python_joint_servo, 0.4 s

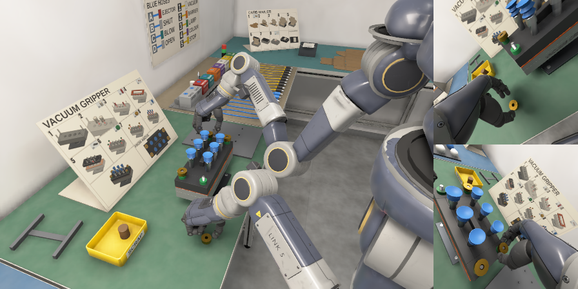R joints -10 36 44 94 9 -104 -62, 512 -274 935, 0 0 -100, 84 55 0, 22, tips 15 27 125, 24 63 126, 7 64 126, -10 40 66, -21 39 60. L joints -108 4 67 107 -27 -79 38, 389 13 843, 0 0 -100, -100 0 0, 36, tips 16 -21 124, 24 -72 126, 6 -73 125, -10 -40 66, -21 -39 60. Torso joints 615. Base. Camera 194 401 1411, 32 -75 -57, -92 -40 0
right.servo_j([-0.167, 0.634, 0.769, 1.636, 0.158, -1.822, -1.077])
right.gripper.move(0.022)
right.move_thumb(0.015, 0.027, 0.125)
right.move_index(0.024, 0.063, 0.126)
right.move_middle(0.007, 0.064, 0.126)
right.move_ring(-0.010, 0.040, 0.066)
right.move_little(-0.021, 0.039, 0.060)
left.servo_j([-1.882, 0.065, 1.173, 1.874, -0.463, -1.386, 0.661])
left.gripper.move(0.036)
left.move_thumb(0.016, -0.021, 0.124)
left.move_index(0.024, -0.072, 0.126)
left.move_middle(0.006, -0.073, 0.125)
left.move_ring(-0.010, -0.040, 0.066)
left.move_little(-0.021, -0.039, 0.060)
torso.move(0.615)
base.move(0.000, 0.000, 0.000)

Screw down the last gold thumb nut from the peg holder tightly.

right.gripper.move(0.002)
right.move_thumb(0.019, 0.061, 0.111)
right.move_index(0.022, 0.047, 0.120)
right.move_middle(0.005, 0.047, 0.118)
right.move_ring(-0.010, 0.040, 0.063)
right.move_little(-0.021, 0.039, 0.057)
left.gripper.move(0.037)
left.move_thumb(0.015, -0.022, 0.124)
left.move_middle(0.007, -0.073, 0.125)
